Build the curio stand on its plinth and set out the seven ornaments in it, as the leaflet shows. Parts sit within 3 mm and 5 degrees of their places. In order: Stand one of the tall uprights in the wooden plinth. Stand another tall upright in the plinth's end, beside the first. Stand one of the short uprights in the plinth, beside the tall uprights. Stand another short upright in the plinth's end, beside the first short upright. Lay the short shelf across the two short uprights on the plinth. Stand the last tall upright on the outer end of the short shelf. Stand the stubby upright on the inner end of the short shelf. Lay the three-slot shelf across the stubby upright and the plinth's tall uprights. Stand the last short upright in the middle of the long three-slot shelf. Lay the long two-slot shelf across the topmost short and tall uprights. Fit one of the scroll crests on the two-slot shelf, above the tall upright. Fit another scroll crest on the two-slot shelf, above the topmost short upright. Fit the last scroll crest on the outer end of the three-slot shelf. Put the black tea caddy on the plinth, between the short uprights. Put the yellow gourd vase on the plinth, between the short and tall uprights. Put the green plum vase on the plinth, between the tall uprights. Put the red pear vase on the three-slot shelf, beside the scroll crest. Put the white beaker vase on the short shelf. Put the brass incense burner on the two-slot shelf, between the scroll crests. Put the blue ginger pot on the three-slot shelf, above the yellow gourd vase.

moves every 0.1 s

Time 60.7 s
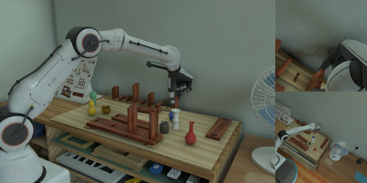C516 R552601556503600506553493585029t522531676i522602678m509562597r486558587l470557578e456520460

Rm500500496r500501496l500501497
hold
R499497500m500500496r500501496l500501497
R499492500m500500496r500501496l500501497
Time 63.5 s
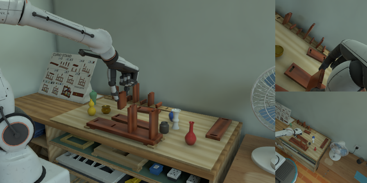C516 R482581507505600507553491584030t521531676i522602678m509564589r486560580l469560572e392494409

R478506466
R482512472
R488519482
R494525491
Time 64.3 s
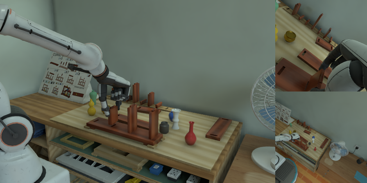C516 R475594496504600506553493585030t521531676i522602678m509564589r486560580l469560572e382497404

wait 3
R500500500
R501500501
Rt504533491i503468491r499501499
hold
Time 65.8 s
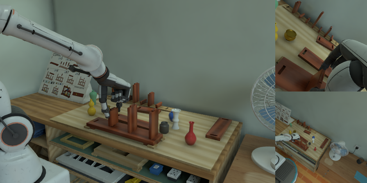C516 R475596497503600505554494584030t523531676i521601677m509564589r486561579l469560572e384496404

R500503499
R500503499
R500504500
R500505500t502533491
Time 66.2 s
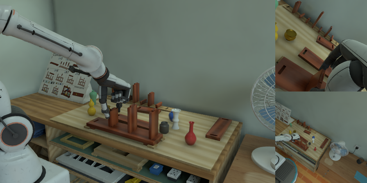C516 R475596497503600506554494584030t522531676i521601677m509564589r486561579l469560572e384496405

R500507500
R500508500
R501499500
R500495500
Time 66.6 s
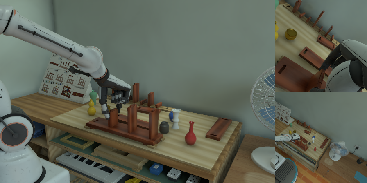C516 R475597497503600505554494584030t522531676i521602677m509564589r486561579l469560572e384496405

hold
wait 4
R500500499
R500501499t501533491
R500502499
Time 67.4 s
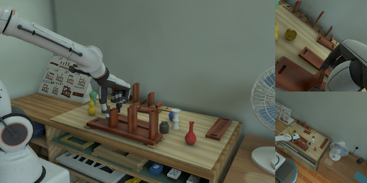C516 R475597497503600505554494584030t522531676i521602677m509564589r486561579l469560572e384496405

R500503499
R500503499
R500502500
R500503500
R500504500
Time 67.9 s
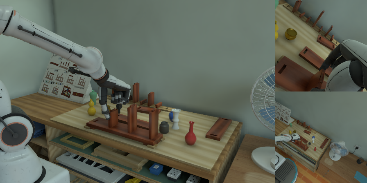C516 R475598496503600505554494584030t521531676i521602677m509564589r486561579l469560572e384496405

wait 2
R500502500
R500500500t502525494i504475494
Rt500509499i501491499
Rt500499500i500501500
Rt500499500
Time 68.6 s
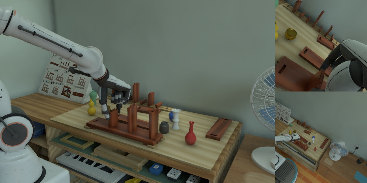C516 R475597496503600505554494584033t521529676i521603678m509564589r486561579l469560572e384496405

Rt500499500i500502500
Rt500498500i500502500
Rt500494500i500505500m500499502r500499502l500499502
Rt500492500i500507500m500499508l500500504
Rt500495500i500504500m500497511r500497509l500498505
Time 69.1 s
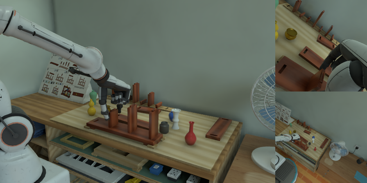C516 R475598496503600505554494584041t521524676i521609678m509563592r486560581l468559574e384496405

Rt501498500m500498510r500498506l501497508
Rm500499507r501496506l501498505
Rm500501504r500498505
Rm500501503l501500502
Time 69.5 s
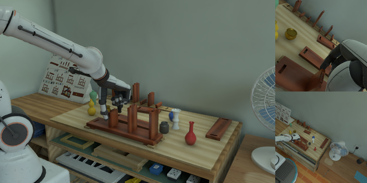C516 R475598497503600505554494584043t521522676i521610678m509562604r486556589l469557581e384496405

hold
Rt500501500r500501502l500500502
R500498500r500501502l500499502
R500494500r500501502
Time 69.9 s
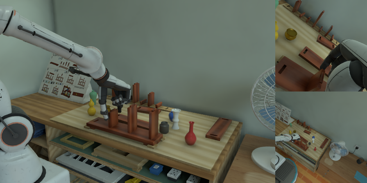C516 R475597497503600505554494584043t522522676i521610678m509562605r486556593l469556584e384496405

R500488499l501499501
R500479499
R500473501
R499471509
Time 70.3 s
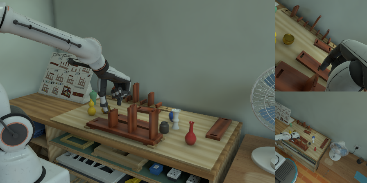C516 R475587497503600506554494584042t521522676i521610678m509562605r486557594l470556584e381497403

R498476517
R498487529
R498497539
R497502543
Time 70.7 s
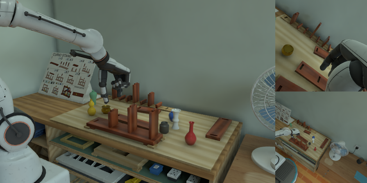C516 R474583511503600504554495584042t521522676i521610678m509562605r486557594l470556584e388495404

R496502543
R496501543
R496501544
R497501543
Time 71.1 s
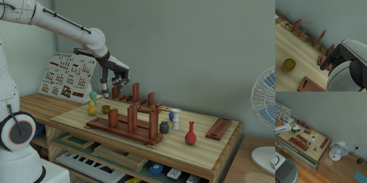C516 R472583530503600504554495584042t521522676i521610678m509562605r486557594l470556584e400493413

R498501544
R498501543
R497501544
R496500542
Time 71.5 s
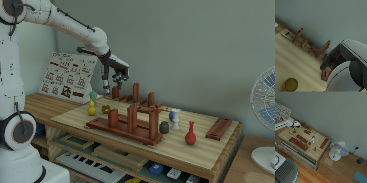C516 R471584549503600504554495584042t521522676i521610678m509562605r486557594l470556584e408493427

R496500542
R496500542
R496501541
R496501542502499499500
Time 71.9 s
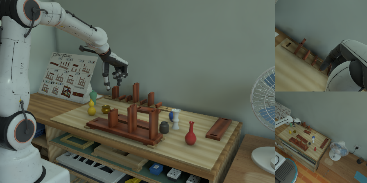C516 R469584567503600504554495584042t521522676i521610678m509562605r486557594l470556584e414495441

R496501544
R497500544
R497500542
R496500541
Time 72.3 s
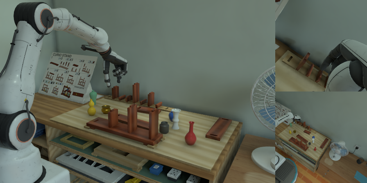C516 R468585587503600504553495585042t521522676i521610678m509562605r486557594l470556584e418501456

R497500541
R497500541
R498502539
R499507530
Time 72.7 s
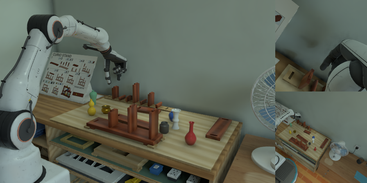C516 R466586604503600504553495585042t521522676i521610678m509562605r486557594l470556584e421510471

R500513518
R502514507
R502511501
R502505499
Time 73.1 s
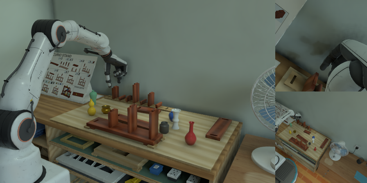C516 R466592608503600505553494585042t521522676i521610678m509562605r486557594l470556584e422514476

R501501499
hold
hold
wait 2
R500498498
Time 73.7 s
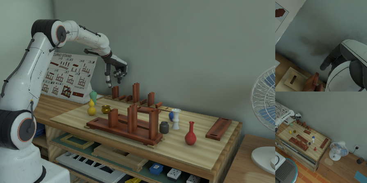C516 R466592608503600506553494585042t521522676i521610678m509562605r486557594l470556584e422514476

R500498497
hold
hold
R501499499
hold
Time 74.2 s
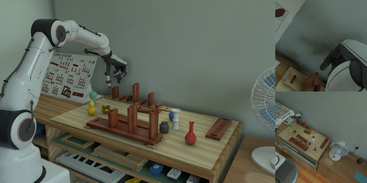C516 R466592608503600506553493585042t521522676i521610678m509562605r486557594l470556584e422513476

R500500499
R500501499
R501504500501500500500
R501508501
